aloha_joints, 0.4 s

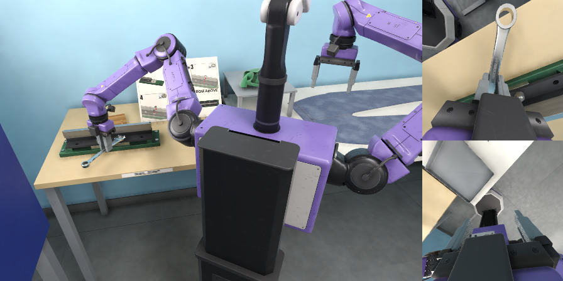R joints 158 38 69 106 101 126 -162, 336 -124 1169, 0 0 -100, 0 -100 0, 94. L joints 134 26 -86 110 72 -65 75, 101 653 861, -3 0 -100, 1 100 0, 20. Torso joints 654. Base. Camera -576 -134 1527, 75 35 -56, 42 -91 -1
[2.346, 0.456, -1.498, 1.915, 1.250, -1.142, 1.302, 0.21, 2.756, 0.672, 1.200, 1.849, 1.764, 2.192, -2.821, 1.00, 0.654, 0.000, 0.000, 0.000]

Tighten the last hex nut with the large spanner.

[2.379, 0.518, -1.491, 1.806, 1.190, -1.132, 1.042, 0.00, 2.756, 0.672, 1.199, 1.849, 1.764, 2.192, -2.821, 1.00, 0.654, 0.000, 0.000, 0.000]
